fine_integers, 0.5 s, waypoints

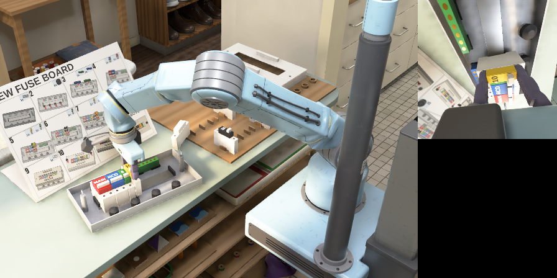R 480 343 81, -1 0 -100, -97 23 1, 43. Base. Camera -423 960 948, 56 -58 -59, -72 -69 -1
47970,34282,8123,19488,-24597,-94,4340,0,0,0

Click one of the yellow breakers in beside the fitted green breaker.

47887,34206,6107,19480,-24602,-121,3409,3,12,0
